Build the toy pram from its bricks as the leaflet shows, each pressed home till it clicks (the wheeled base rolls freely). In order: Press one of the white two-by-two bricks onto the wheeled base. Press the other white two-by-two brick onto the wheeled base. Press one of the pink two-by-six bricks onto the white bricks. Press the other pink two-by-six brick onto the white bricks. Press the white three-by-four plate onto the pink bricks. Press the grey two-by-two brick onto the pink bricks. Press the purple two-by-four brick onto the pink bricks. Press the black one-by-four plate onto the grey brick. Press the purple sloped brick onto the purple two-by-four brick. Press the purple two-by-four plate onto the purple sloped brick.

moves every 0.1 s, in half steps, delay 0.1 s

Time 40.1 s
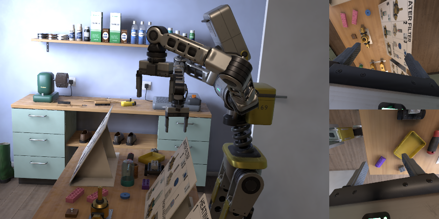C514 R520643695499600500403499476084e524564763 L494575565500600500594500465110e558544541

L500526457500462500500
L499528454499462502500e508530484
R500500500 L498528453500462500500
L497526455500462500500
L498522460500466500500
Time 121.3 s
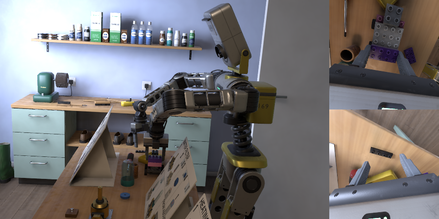C514 R477676728512598485578500562074e526589768 L496666655499597524600500503063e512579579

R499504497482530488500
R498504496481530489503
R498506496482530491500
R498506496481530492500
R496506495481530492500
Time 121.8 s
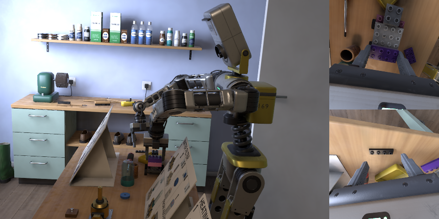C514 R477677727514593466593500538080e528592769 L496666655499597524600500503063e512579579

R496504495480528494500
R495504497483526496500
R497504498485522497500
R499508497489514498500
R500512500496508499500
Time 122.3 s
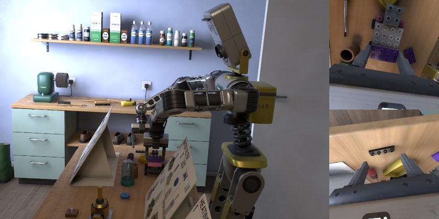C514 R476678726508586449599500515080e532595771 L496666655499597524600500503063e512579579

hold
hold
hold
R497508501
R496516502498498499503
R496518502
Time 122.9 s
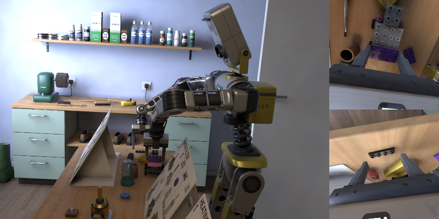C514 R476679727507585448599500513080e532596771 L496666655499597524600500503063e512579579

R497516501500500500496
R497514501500500500496
R497512501
R498506499499500502500
hold
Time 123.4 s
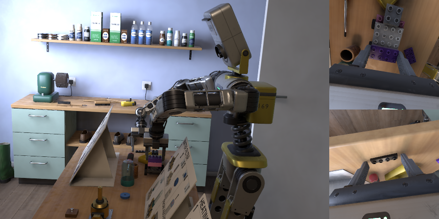C514 R475683727508585447599500514079e530599769 L496666655499597524600500503063e512579579

R500502500
R500502500500500500503
R500502500500500500503
R500502500500500500496
hold
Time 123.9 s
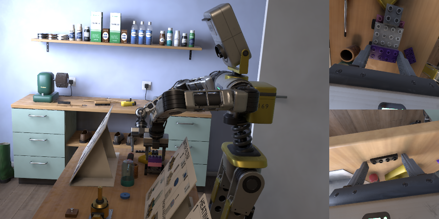C514 R475683727507584447599501514082e531599769 L496666655499597524600500503063e512579579

hold
hold
R498502499500500500460
R498502499500500500460
R498502499500500500490
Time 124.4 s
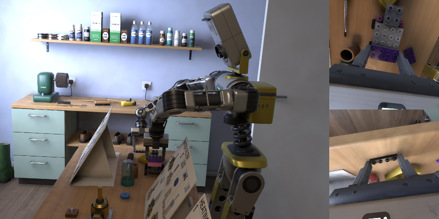C514 R475684727507584447599500514062e531599769 L496666655499597524600500503063e512579579

R498502499500500500490
R498502499500500500490
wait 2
R500482500e500482507
R504462498
R507442490
R510432478
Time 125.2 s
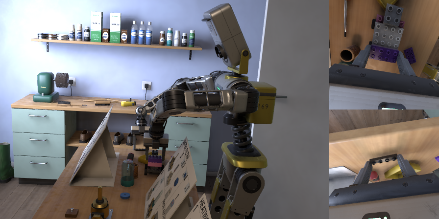C514 R475680727507585447599500514063e531595771 L496666655499597524600500503063e512579579

R512430464500502500500
R517434453500504500500
R518442445500504500500
R518448437498504499500
R521456432498504499500
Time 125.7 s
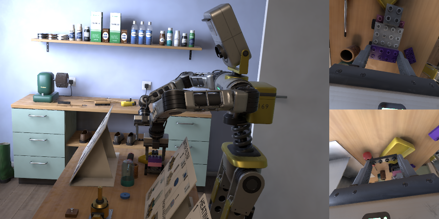C514 R479662717505585447599501511063e535587776 L496666655499597524600500503063e512579579

R525460433500504500500
R527468431500504500500
R527476431498504499500
R525484426498504499500
R526492421500504500500
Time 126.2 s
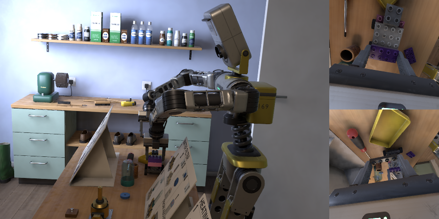C514 R486652699503585447600501507063e534584775 L496666655499597524600500503063e512579579

R527500420500504500500e464496474
R527506424
R522514438498502499500
R518522452
R510524471500502500500
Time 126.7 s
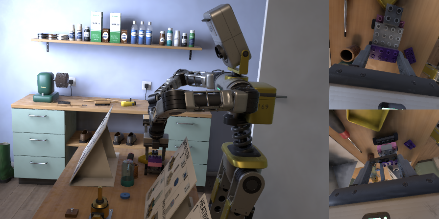C514 R493653679502585447600500504063e525585768 L496666654499597524600500503063e512579579

R504520486
R501512496
R500506500
hold
hold
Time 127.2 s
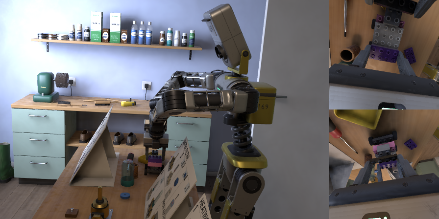C514 R494657675501585447600500503063e523587765 L496666655499597524600500503063e512579579

R501504498
R504510498
R505512496500498500500
R504512498
R501508498
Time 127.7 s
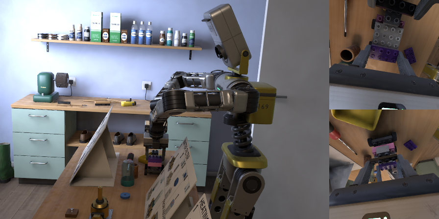C514 R495658674502585447600500504063e522587765 L496666655499597524600500503063e512579579

hold
R500500500
hold
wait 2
R498502499
R498504499
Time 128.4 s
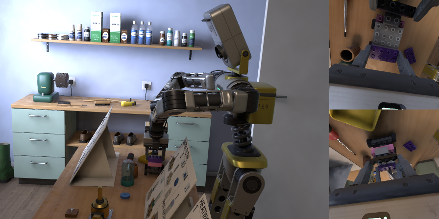C514 R496659674502585447600501504063e522588765 L496666655499597524600500503063e512579579

R500506500
hold
hold
hold
R497502501
R496502499
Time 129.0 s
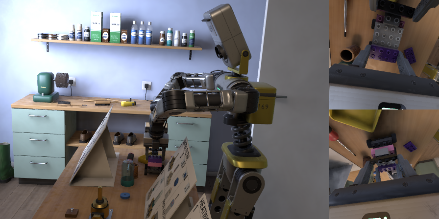C514 R496660674502585447600501504063e522588765 L496666655499597524600500503063e512579579

hold
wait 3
R497502501
hold
hold
hold
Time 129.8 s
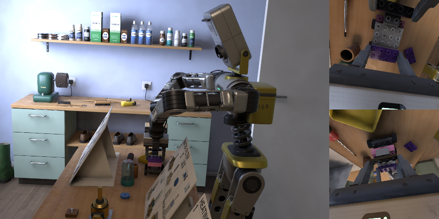C514 R495660674502584447600500504063e522588765 L496666655499597524600500503063e512579579

R497504498
R497506498
R497508501
R497510501
R498510499
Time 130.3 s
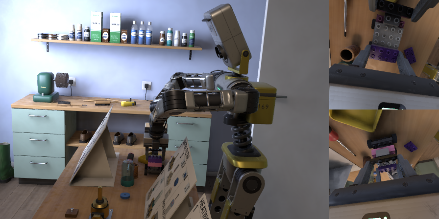C514 R495661674502584446600500505063e522588764 L496666654499597524600500503063e512579579

R498510499
R498510499
hold
hold
R498508499
R498506499
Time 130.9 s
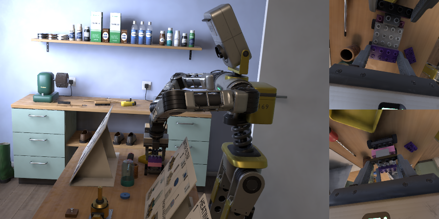C514 R495661674502584446600500505063e522589764 L496666654499597524600500503063e512579579

R498504499
R498502499500500500519
hold
hold
hold
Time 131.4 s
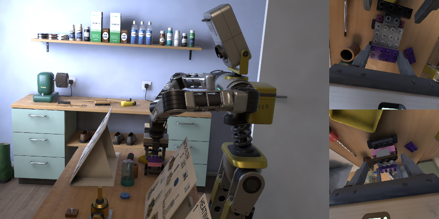C514 R495661674502584446600500504082e522589764 L496666654499597524600500503063e512579579

hold
hold
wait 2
L501508498
L502506497
L501502498
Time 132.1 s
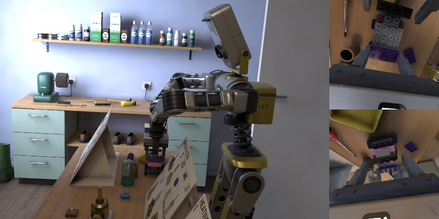C514 R495661674502584446600500504082e522589764 L496666654499597524600500503063e512579579

L500500500500500500521
L500498500
hold
hold
hold
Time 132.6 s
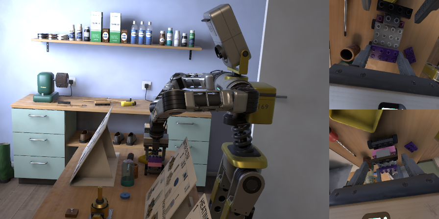C514 R495661674502584446600500504082e522589764 L496665654499597524600500503063e512579579

hold
hold
hold
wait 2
R504486508 L499484497
R508470517 L499464494
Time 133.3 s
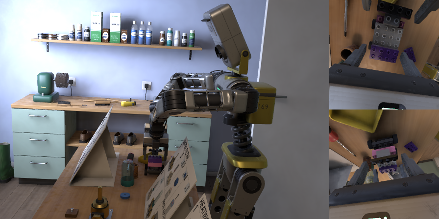C514 R495661674502584446600500505082e522589764 L496665654499597524600500503084e512579579

R515460532500494500500 L496442488
R526460544503488499500 L496430481
R531470547507480500500 L495424475
R534484547513474502504 L494426469
R535496545518472502500e514480512 L491432460498498499500e523460465
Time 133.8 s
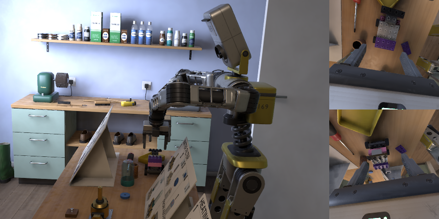C514 R501652684507586450599500515082e529584772 L495648649499597524600500503084e515571572

R536502548519472503500 L488436456498496499500
R534504549518472505500 L487440451500494500500
R533506548517472507500 L485442447500492500500
R531508547517470507500 L486444442500492500500
R531510547517470507500 L486450438499492497500
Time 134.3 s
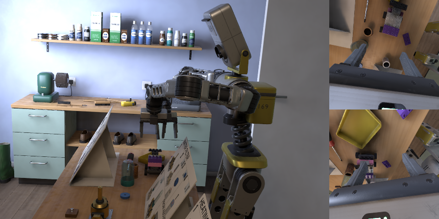C514 R510653696514594468592501540086e534581775 L491631637498597524600500508084e522562561

R529514546518472509503 L487454436498492499500
R529518543518472509500 L488456435500492500500
R528522540515472510497 L490462431500492500500e543488461
R529526539515472510500 L489468426500492500500
R527532539516472513500 L487472422498492499500
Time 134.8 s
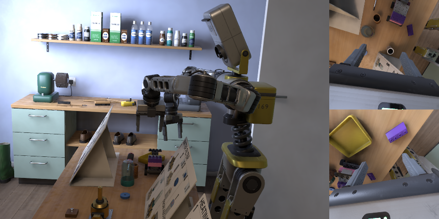C514 R518657708511598485578500563086e539581778 L488619619496597524599500515084e533559550

R523536537516472513500 L487478422498492499500
R520538535513472513500 L490486431500494500500
R517540528511474512500 L494492443
R513542523508480510500e504508501 L494496458
R512542518504486505500 L494498472
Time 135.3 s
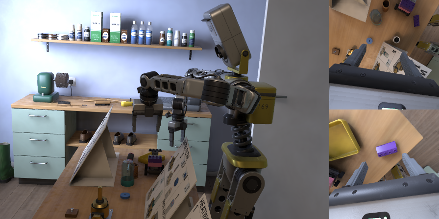C514 R524667717502600499560499580086e543583780 L486615601495597524598500520084e543561541

R509534511501492503500 L497500486
R507524504 L499500494
R503512502500500500500
L500500500
hold
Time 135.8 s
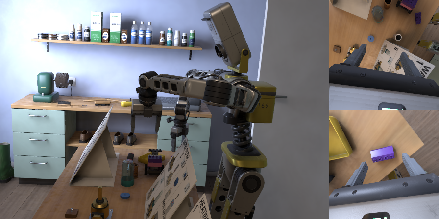C514 R525674719500600500555500583086e543585780 L485615598496597524598500520084e545561540

hold
hold
hold
R500498500
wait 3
R497518498500500500503e495518497 Le499510502
R495534497500498500496
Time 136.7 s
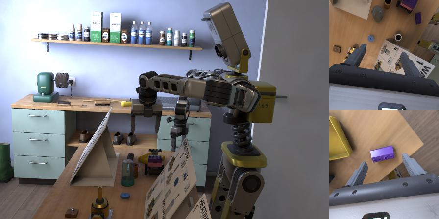C514 R525674719500600500556500583086e544585780 L485615598495597524598500520084e545561540

R496538495
R501532496
R501526498
R500516500
R499508502
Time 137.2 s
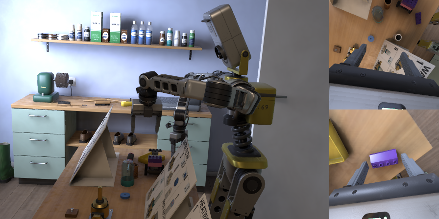C514 R525682718500600500555500584082e540590778 L485615598495597524598500520084e545562540

R500502500500498500503
R500500500
R500500500500500500497
R500500500
hold
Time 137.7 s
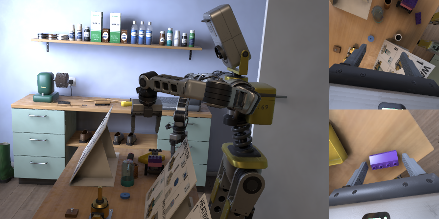C514 R525683718500600500554500584081e540591778 L485615598495597524598500520084e545562540

hold
R500500500500500500460
R500500500500500500460
R500500500500500500490
R500500500500500500490
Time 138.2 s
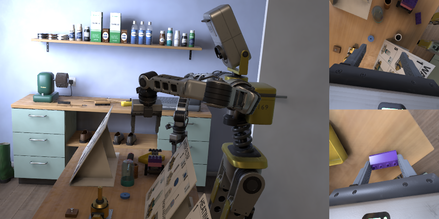C514 R525683718500600500555500584062e540591778 L485615598495597524598500520084e545562540

R500500500500500500490
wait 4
R500482500
R498460496
R494438491
R491428484500498500500
R491438482500486500500e493476500
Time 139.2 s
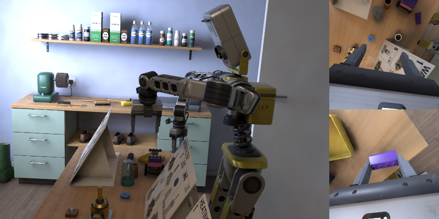C514 R524673717500600500554500584062e542588779 L485615598495597524598500520084e545562540

R493456481500474500500
R493466481500468500500
R491466482501466498500
R488468478500464500500
R489472476500464500500
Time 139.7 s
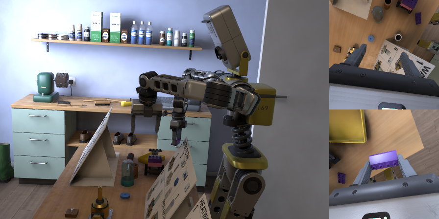C514 R522662712500600500532500595062e539583778 L485615598495597524598500520084e545563540

R488476475500466500500
R486476474500466500500
R487476472500466500500
R487478472500466500500e468482476
R487480472500466500500
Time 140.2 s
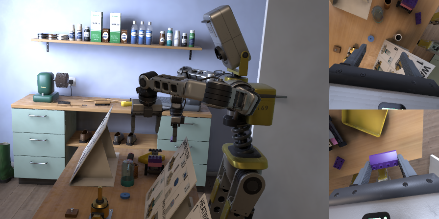C514 R518655705500600500500500600062e532581774 L485615598495597524598500520084e545563540

R489482469500466500500
R488484468500468500500
R486484467500466500500
R484486466500466500500
R483486465500466500500
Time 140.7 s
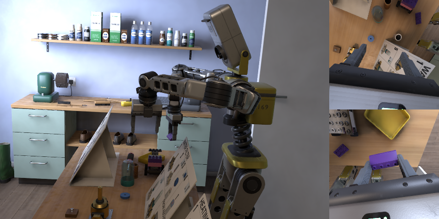C514 R515651697500600501468499595062e523577766 L485615598496597524598500520084e545562540

R482488466500466500500
R483490467500466500500
R484492466499466502500e476488467
R483494465499466502500
R484494466500466500500
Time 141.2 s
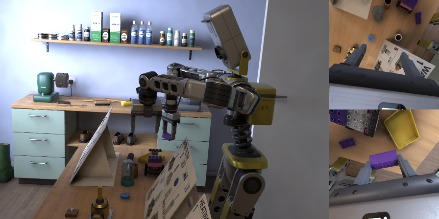C514 R511648688499600501440499580062e516575758 L485615598495597524598500520084e545562540

R486494464500466500500
R486498464500466500500
R484498463500466500500
R484498463498466499500
R484500463498466499500
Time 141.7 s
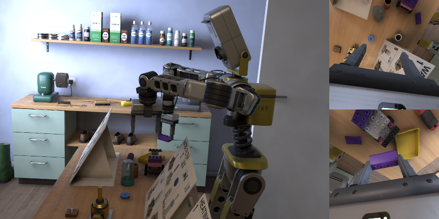C514 R506647678499600501418499557062e510574748 L485615598495597524598500520084e545563541

R486502464500466500500
R486504464500466500500
R484504466499466502500
R486506467499466502500
R484506466500466500500e487498462
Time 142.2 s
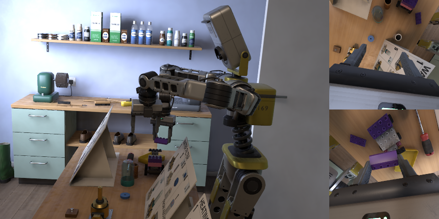C514 R502648668499600500404499529062e505575739 L485615598495597524598500520084e545563541

R484508463500466500500 Le500494500
R484512466499466502500
R486518467500468500500
R482520466500478500500
R483530467500490500500
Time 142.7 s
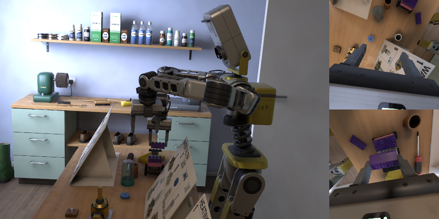C514 R498651659499600500400499499062e503577730 L485615598495597524598500520084e545562540

R487528477
R492522487
R496512495
hold
hold
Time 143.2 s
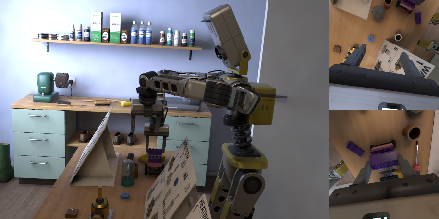C514 R496656655499600500400499497062e501581724 L485615598495597524598500520084e545562540

hold
R503504499
R504510498
R504512498500498500500
R501510498
R501506498
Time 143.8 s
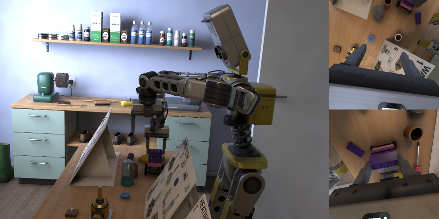C514 R496658654499600500400499496062e501582723 L485615598495597524598500520084e545562540

hold
hold
R500502500
hold
R499506502
R499508502
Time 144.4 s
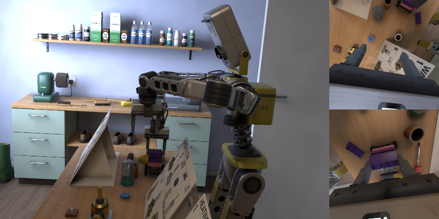C514 R496659654499600500400499496062e501582723 L485615598495597524598500520084e545562540

hold
hold
hold
R498502499
R497500498
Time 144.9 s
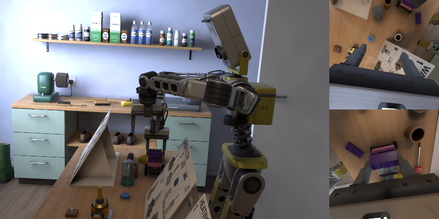C514 R496660654499600500400499496062e501583723 L485615598495597524598500520084e545562540

hold
hold
hold
hold
R499498497
hold
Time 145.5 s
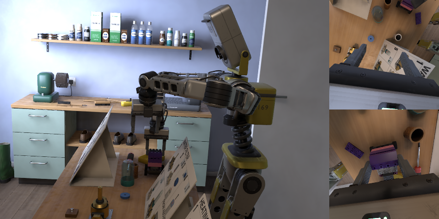C514 R496660654499600500400499496062e501583723 L485615598495597524598500520084e545562540

hold
R501500498
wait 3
R502504501
R501506503
hold
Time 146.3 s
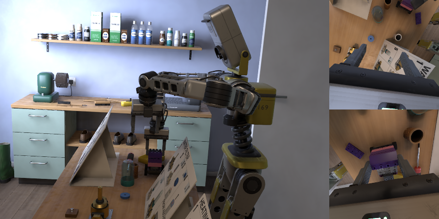C514 R496660654499600500400499496062e501583722 L485615598495597524598500520084e545562540

hold
hold
R500502500e498494499
R500500500 Le500500500
R502498501e502496501
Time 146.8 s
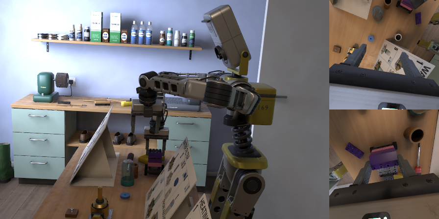C514 R496660654499600500400499496062e501582722 L485615598495597524598500520084e545563541

R501500503 Le498492499
Re501504503
hold
R498502499
R500506500
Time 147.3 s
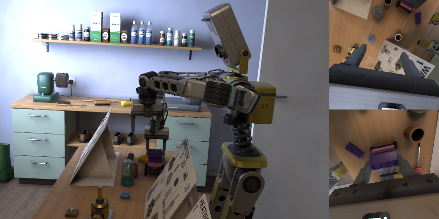C514 R496660654499600500400499496062e501582722 L485615598496597524598500520084e545561540

R500504500
R500504500
hold
hold
hold
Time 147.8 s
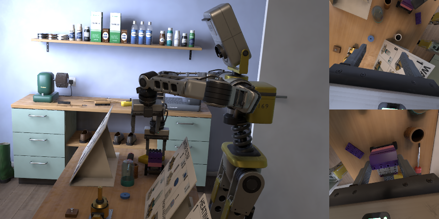C514 R496660654499600500400499496062e501582722 L486615598495597524598500520084e545562540

hold
R499508502
R499510502
R501512503
R499516504
R499518504
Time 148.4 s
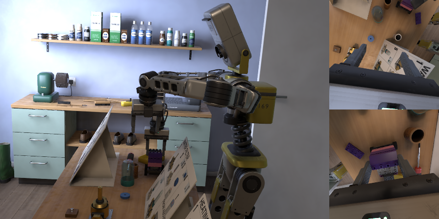C514 R496660654499600499400499496062e501582722 L486615598495597524598500520084e545561540

R499520504
R499524504
R498526506
R498524506
R498526506
